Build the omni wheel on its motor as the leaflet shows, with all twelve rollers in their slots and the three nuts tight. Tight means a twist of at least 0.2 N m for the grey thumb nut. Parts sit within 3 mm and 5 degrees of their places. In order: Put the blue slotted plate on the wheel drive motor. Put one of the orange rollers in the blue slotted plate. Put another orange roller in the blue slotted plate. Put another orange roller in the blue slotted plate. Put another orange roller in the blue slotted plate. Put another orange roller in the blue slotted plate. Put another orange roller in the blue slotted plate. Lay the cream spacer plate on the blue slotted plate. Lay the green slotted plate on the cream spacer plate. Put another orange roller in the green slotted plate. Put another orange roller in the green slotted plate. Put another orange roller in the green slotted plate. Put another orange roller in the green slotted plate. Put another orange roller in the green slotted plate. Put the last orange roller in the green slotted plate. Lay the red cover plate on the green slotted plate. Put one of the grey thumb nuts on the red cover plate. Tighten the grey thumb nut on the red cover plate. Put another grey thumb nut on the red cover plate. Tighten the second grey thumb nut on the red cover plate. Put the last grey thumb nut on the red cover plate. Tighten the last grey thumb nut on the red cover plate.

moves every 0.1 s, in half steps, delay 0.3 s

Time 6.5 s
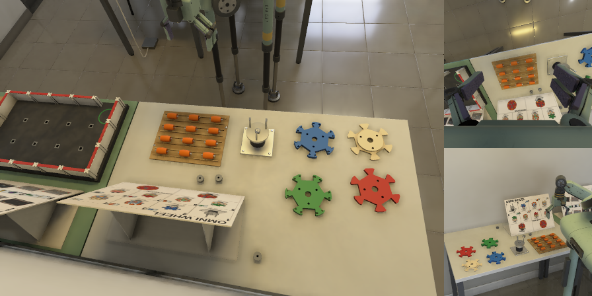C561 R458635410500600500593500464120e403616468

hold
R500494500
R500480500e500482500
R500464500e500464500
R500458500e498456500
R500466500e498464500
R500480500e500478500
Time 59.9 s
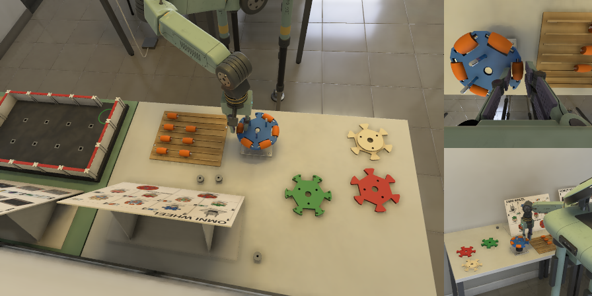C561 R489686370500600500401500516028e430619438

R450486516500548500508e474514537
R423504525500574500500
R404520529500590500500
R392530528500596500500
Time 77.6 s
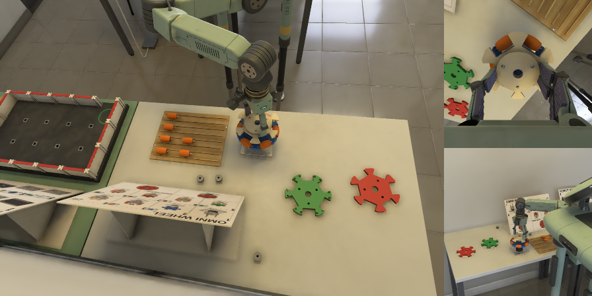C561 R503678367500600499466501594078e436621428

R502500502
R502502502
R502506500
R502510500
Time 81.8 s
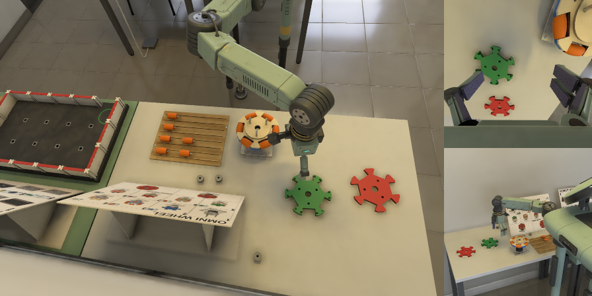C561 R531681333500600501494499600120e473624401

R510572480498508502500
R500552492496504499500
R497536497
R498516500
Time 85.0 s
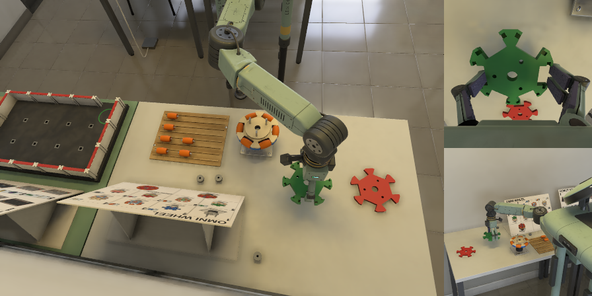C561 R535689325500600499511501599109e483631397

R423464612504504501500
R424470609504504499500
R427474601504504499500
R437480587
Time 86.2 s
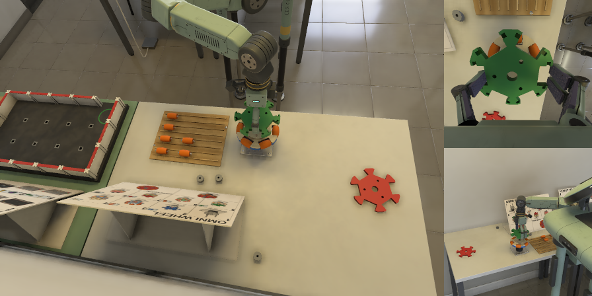C561 R504674370500600500517500599109e437614431

R500500500
R500504500
R502506500
R502506500
R502508500
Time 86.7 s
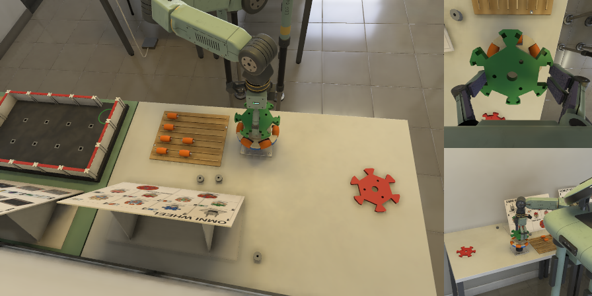C561 R504675369500600500517500599109e437615431

R500510500
R500510500
R500510500
R500510498
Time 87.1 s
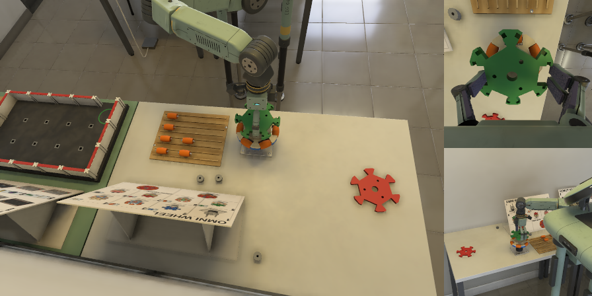C561 R504676370500600500517500599109e437616430

R500512498
R500512500
R500512500
R500510500
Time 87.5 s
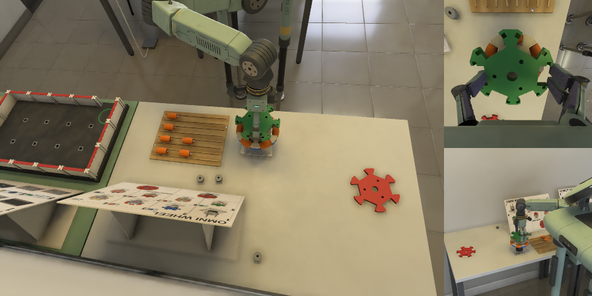C561 R504679369500600500517500599109e437617430

R500510500
R500512500
R500500500
hold
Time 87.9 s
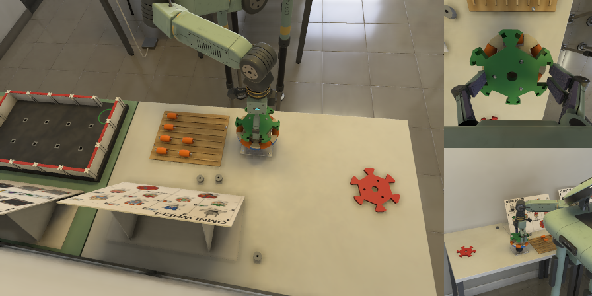C561 R504681369500600500517500599109e436618430

hold
hold
hold
hold
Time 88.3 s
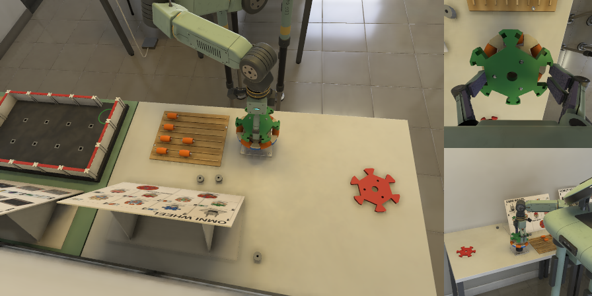C561 R504681369500600500517500599109e437618430

hold
R500502500
R502502502
hold
R501504504500500500500
hold
R500504502
R500508502
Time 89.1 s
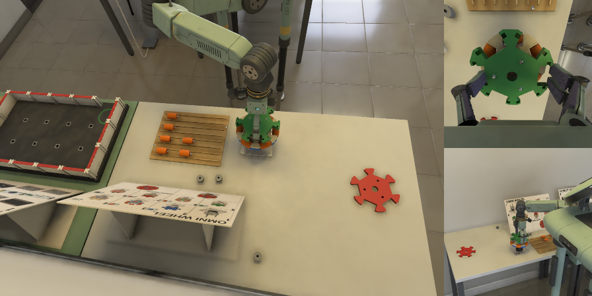C561 R504681370500600500517500599109e436618430

R500512500
R498512502
R498510502
R500510502
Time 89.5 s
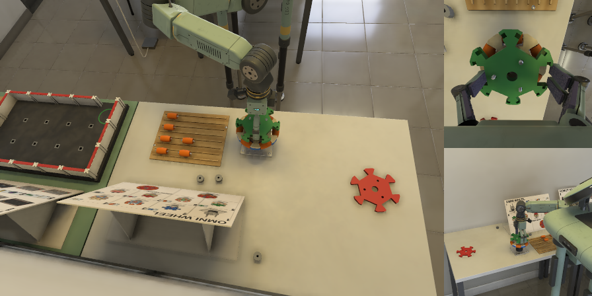C561 R504682370500600499517500599109e436618430

R500510502
R500510502
R500508502
hold
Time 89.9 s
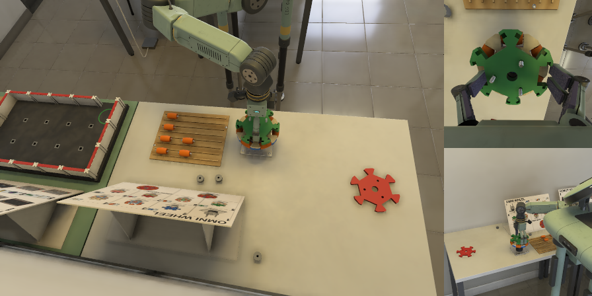C561 R504685370500600500517500599109e436619430

hold
R500500500
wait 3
R500500500500500500514
hold
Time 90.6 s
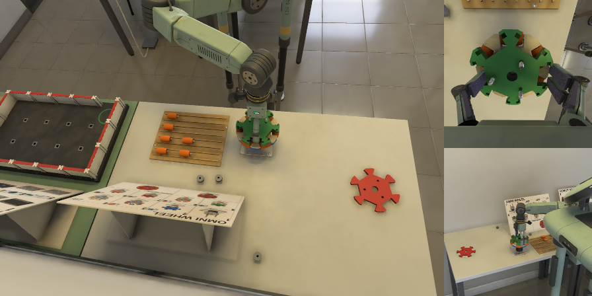C561 R504686370500600500517500599109e436620429

hold
hold
R500496500
R500488502
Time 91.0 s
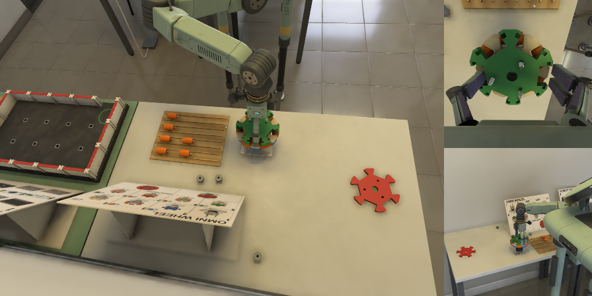C561 R504686370500600500517500599119e436620429

R495478503
R479470502
R455470501500500500460
R422484502500500500460
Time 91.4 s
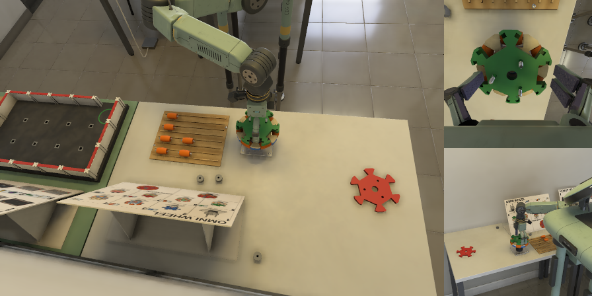C561 R504684370500600500517500599120e436619430

R396498500500500500460
R379510503502500500460
R376516504502500500460
R372520504500500502460e460528561
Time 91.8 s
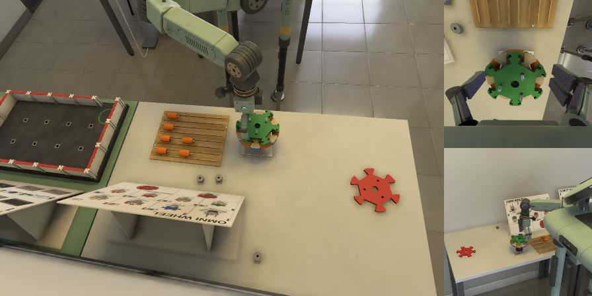C561 R492680370500600499516500599112e432617435

R377522503500500502460
R385524500500500500460
R396530500500500500463
R405538502
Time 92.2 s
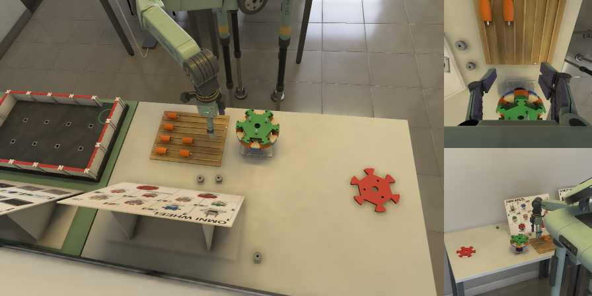C561 R467683371501600500516500599077e423622448

R424546500
R451548500
R476546497
R495534497
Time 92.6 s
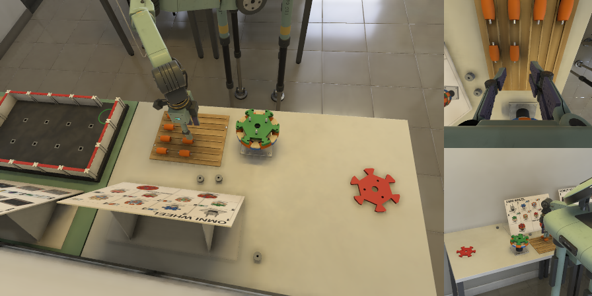C561 R446690371501600500516500599041e419627457

R501522496
hold
R502504500
hold
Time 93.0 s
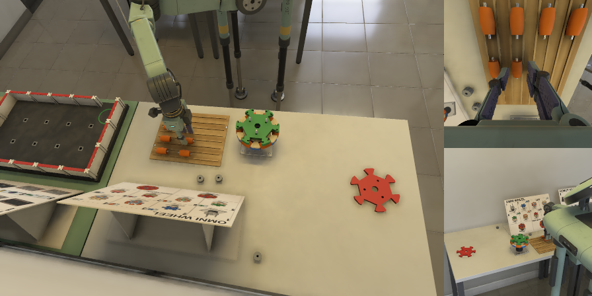C561 R441698370501600500516500599036e417632458

hold
R500508500
R500516498
R502520498
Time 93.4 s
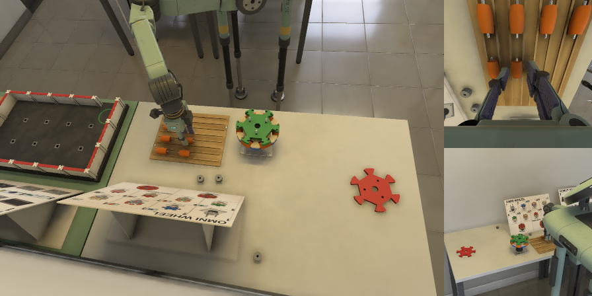C561 R442699371500600500516500599036e417632457

R502518498
R500512498
R500508498500500500465
hold
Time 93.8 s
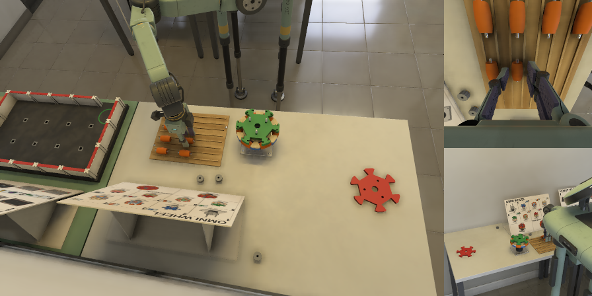C561 R442702370501600500516500599036e417634457

hold
hold
hold
hold
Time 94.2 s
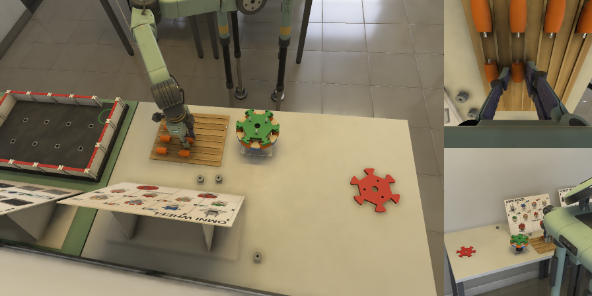C561 R442703370500600500516500599027e417634457

hold
hold
R500498500
R500488500
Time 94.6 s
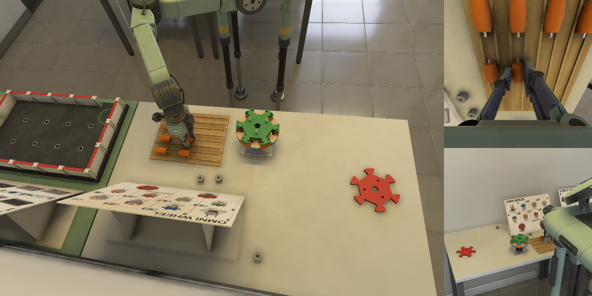C561 R442703370500600500516500599023e417634457

R504476501
R519464496
R541456488
R570448480
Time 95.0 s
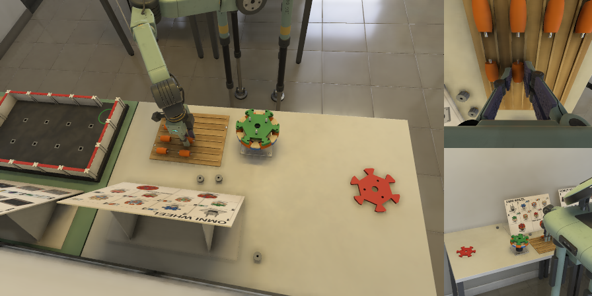C561 R442702370500600500516500599022e417634457

R591442476
R605436469e533470440
R607438466e539472433
R612442464e546470430
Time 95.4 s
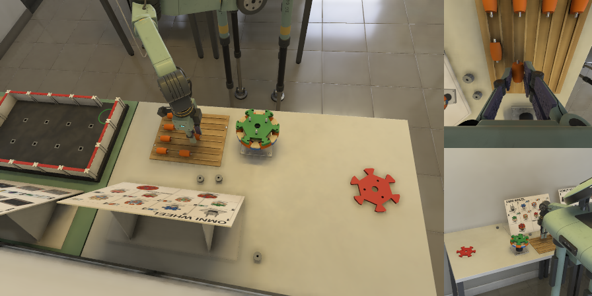C561 R452692367500600500516500599022e419629453

R614444463e551468431
R607450466500502500500e555474432
R602456464
R590470470
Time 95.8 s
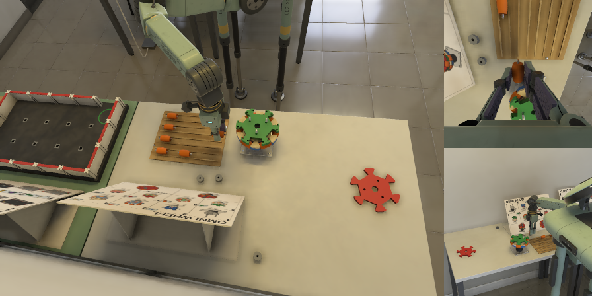C561 R475680360500600500516500599022e428622440

R579486476
R556510485
R530530492
R511532496
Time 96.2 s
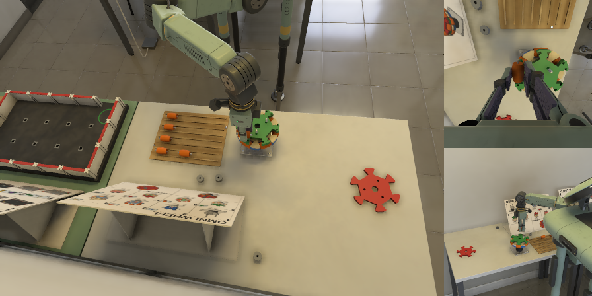C561 R495672354500600500517500598022e439617426

R502522498
R500510500
hold
hold
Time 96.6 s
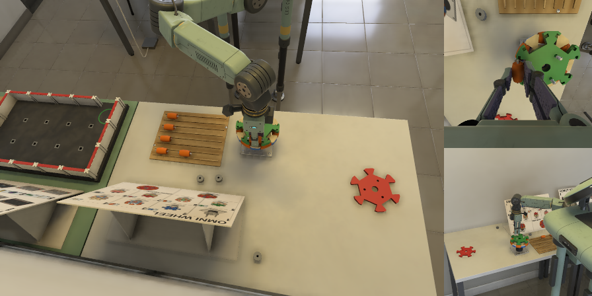C561 R501677352500600500517500598022e443619422

hold
R500502502
R499504504
R501506504
R500508502
R500510500
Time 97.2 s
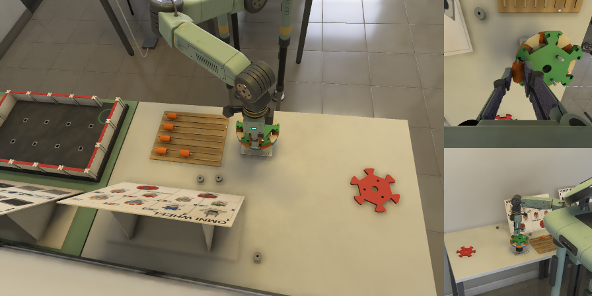C561 R501678352500600500517500599022e443619422

R500512500
R500510500
hold
R500500500
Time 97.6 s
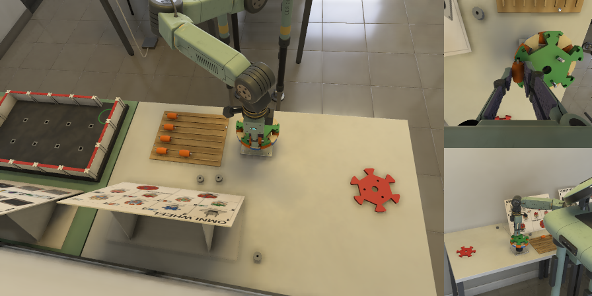C561 R501679353500600500517500598022e443620422

hold
hold
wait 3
R500500500500500500514
R500500500500498500505
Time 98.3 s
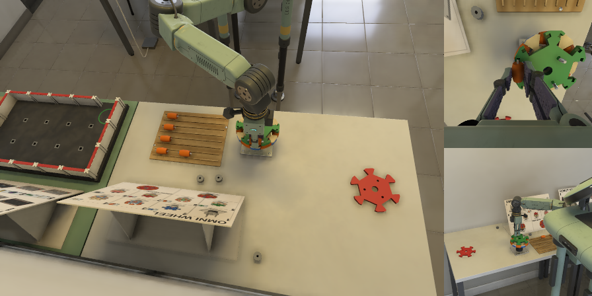C561 R501680353500600500517500599022e443620422

hold
R500500500500500500500
R500498500
R500486500
R498468502
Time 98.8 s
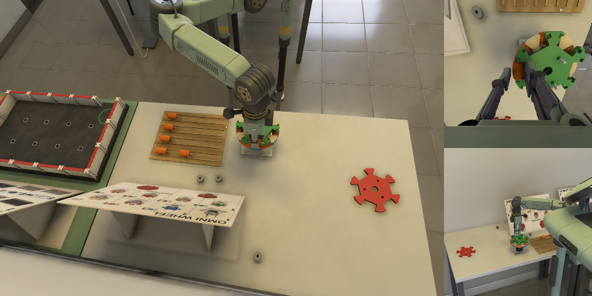C561 R501680353500600500516500599027e443620422

R485448501
R469436502500500500508
R440452504
R414482508
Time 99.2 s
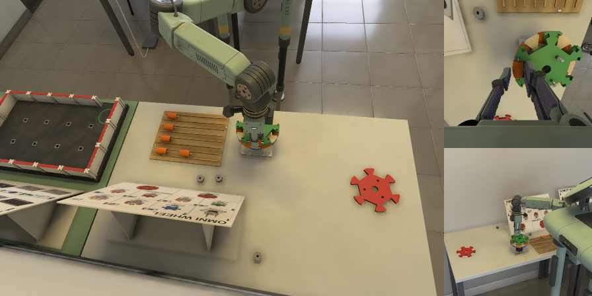C561 R501677353500600500517500599027e443619422

R392516510
R379540511
R378558507
R383564504
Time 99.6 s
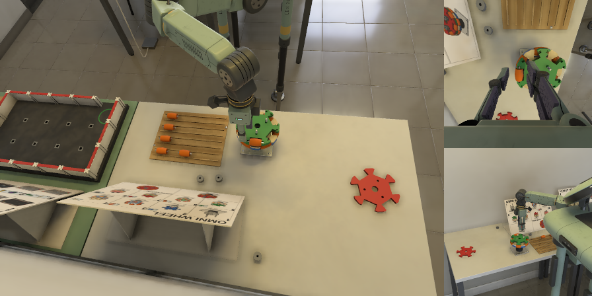C561 R490668354500600500517500599035e439615428

R386566507e461544539
R392564510e465542538
R406560511e473536531
R422552510e478532528
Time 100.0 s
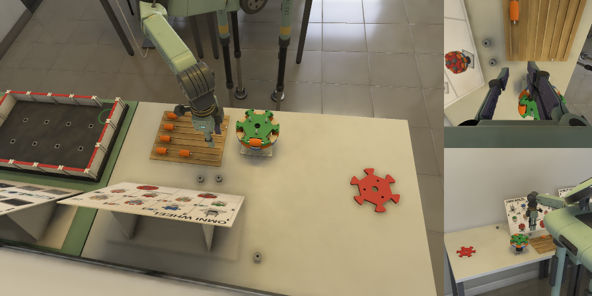C561 R465678355501600500517500599035e429622438

R441544508e483528521
R458536503e492516510
R479528502e494514507
R493522503e497510503
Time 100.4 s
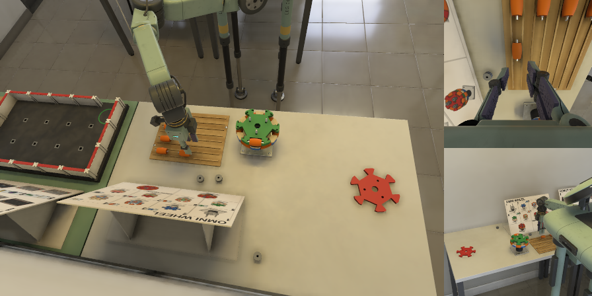C561 R445691357501600500517500599035e423630445

R502512500
hold
hold
hold
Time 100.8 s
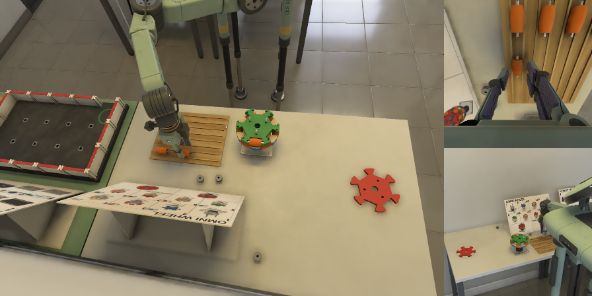C561 R440697358501600500517500599035e421633446

R498508500
R498518500
R496524499
R498520498
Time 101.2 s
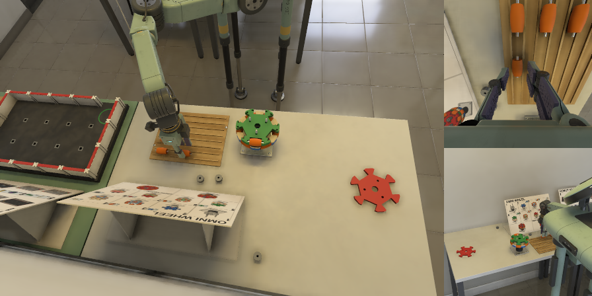C561 R440698358500600500517500599035e421633446

R498514498
R500508500500500500465
R500502500
hold
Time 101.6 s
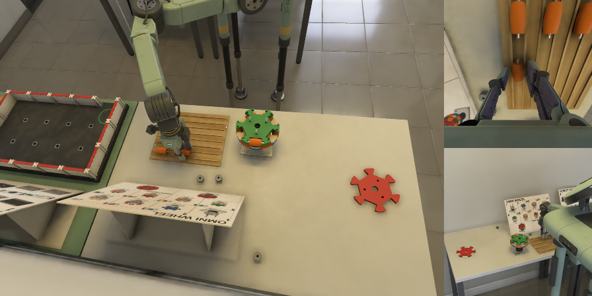C561 R439702357500600500517500599035e421635446

hold
hold
hold
hold
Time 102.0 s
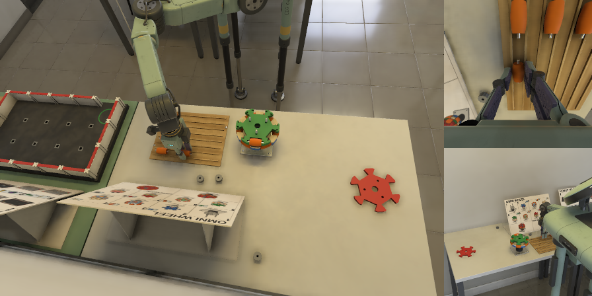C561 R439703357500600500517500599023e421636446

hold
R500498500
R502486500
R504470501500498500500
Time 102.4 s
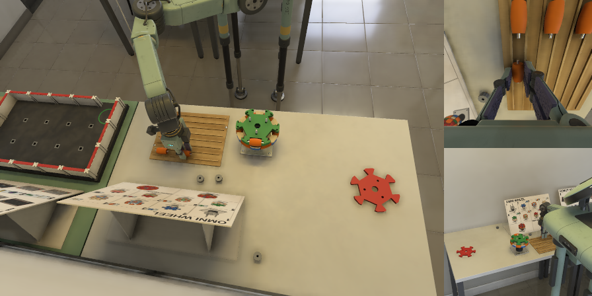C561 R439703357500600500517500599022e421636446

R515444499500492500500
R529422496500484500500
R560412494500474500500
R586422498500464500500
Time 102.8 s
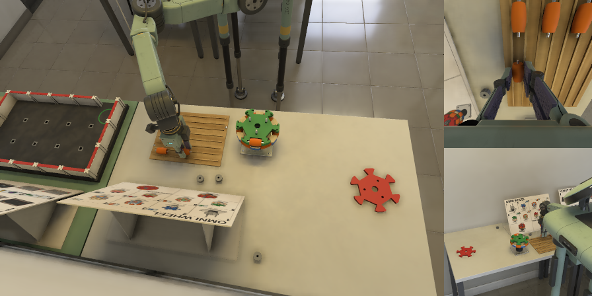C561 R440699358500600500516500599022e421634446

R604438500500456500500
R614448502500452500500
R620458505502452500500
R624464504502452500500
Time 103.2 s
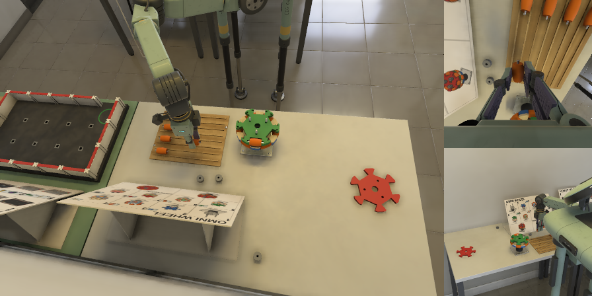C561 R454682357500600499495501600022e425626443

R624468504500454498500e535494450
R622472501500454498500
R624478502500452498500
R620486503500454500500
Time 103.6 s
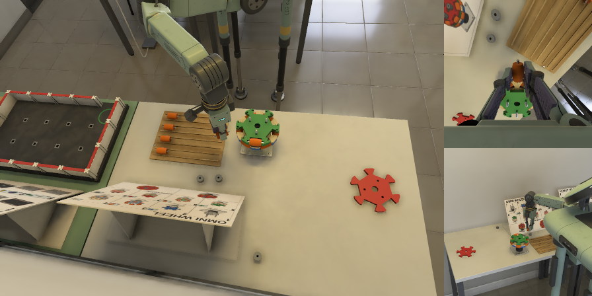C561 R478673358499600500462500592022e431621436

R610496503500458500500
R594506499500466498500
R562526499500476498500
R529538498500488498500
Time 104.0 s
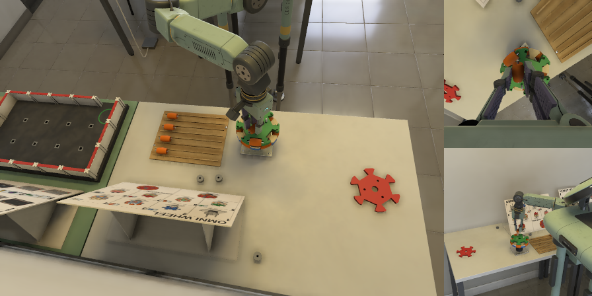C561 R504669358500600500434500575022e440620424

R508536500
R500526498
R496512499498500500500
R498504500
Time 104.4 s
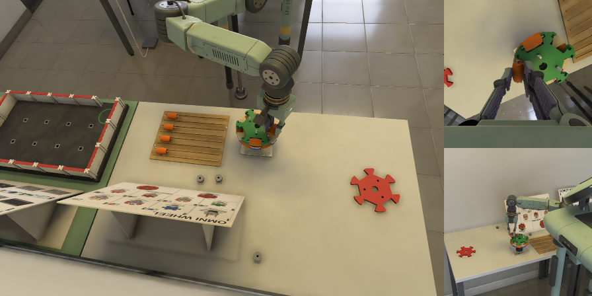C561 R515675358500600501423500564022e447621417

hold
hold
R500502500
R498504500
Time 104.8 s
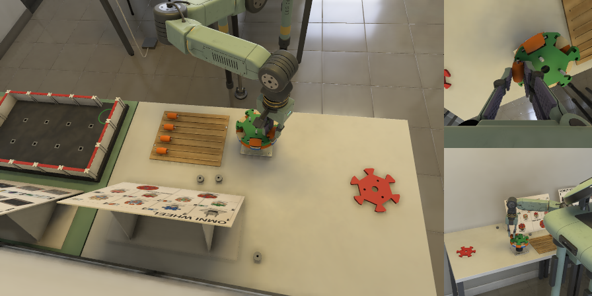C561 R514677358500600500423500564022e446623417

R498506500
R500506498
R500508498
R500510500
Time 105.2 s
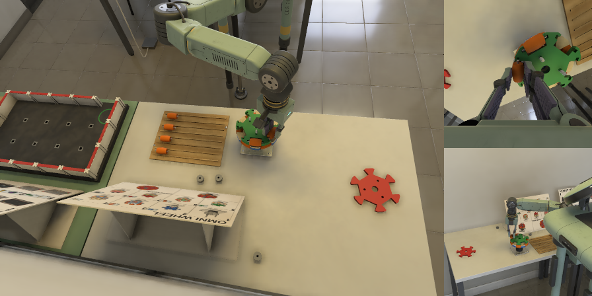C561 R514678358500600500423500564022e446623417

R500510502
hold
hold
hold
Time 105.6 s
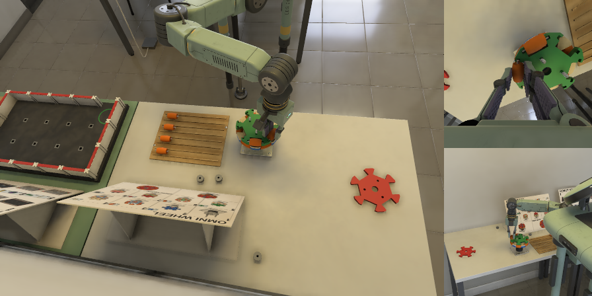C561 R514679358500600500423500564022e446624417

R498500498500500500514
R498500498500500500505
R500500500
hold
R500494500
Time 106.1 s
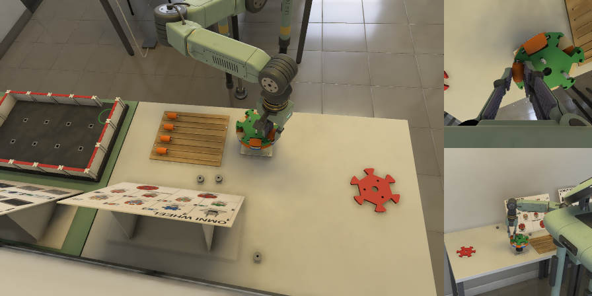C561 R514680358500600500423500564022e446624417

R500482498
R494468501
R475454511
R446454523500492500508
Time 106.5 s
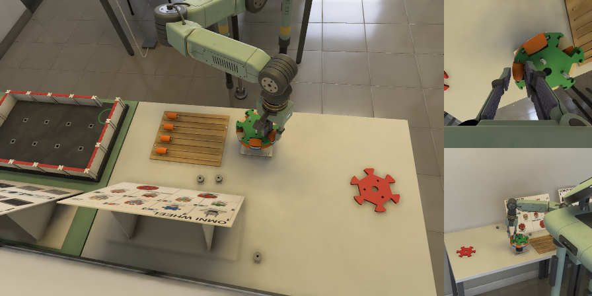C561 R514680358500600500423500564028e446624417

R412470539500476500500e440502559
R392492547502454500500e425522574
R377508552502430500500e421538583
R377518552502410500500e428538587
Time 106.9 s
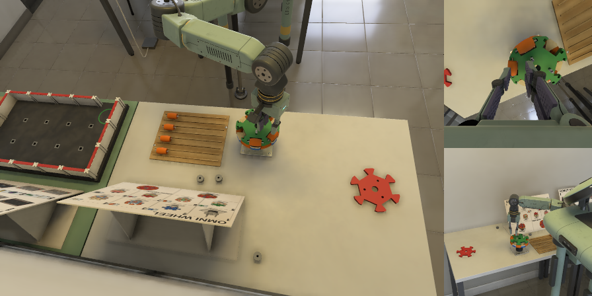C561 R509671360500600500422501562028e443621421

R376526555500400500500e433524602
R377528558500398502500e444522603
R383528559502398502500e454518603
R383530559502396500500e462516604
